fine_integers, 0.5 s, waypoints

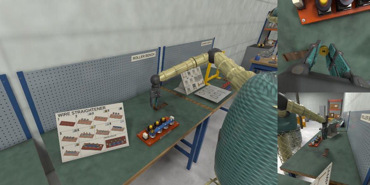R 671 -423 123, 0 -1 -100, 75 66 0, 26. Base. Camera 290 603 808, 41 -79 -46, -88 -47 2
67089,-42299,12320,12912,28569,-80,2621,0,0,0

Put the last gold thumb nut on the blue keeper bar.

56748,-39144,12852,308,31458,-28,1652,0,7,-2
